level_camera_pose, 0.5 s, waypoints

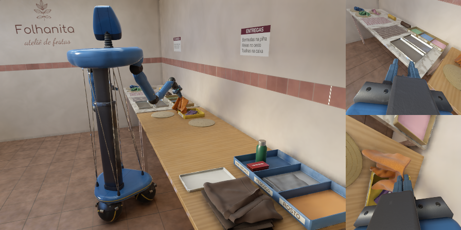R 63 537 2593, 39 82 42, 56 -57 61, 6. L -645 447 2667, 51 37 77, 83 0 -55, 29. Base. Camera 720, -1 28 96, 100 4 0
R516634898539582542556443561006 L339612917551537577583500445029 B500500500

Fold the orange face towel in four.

R516634898539582542555443561007
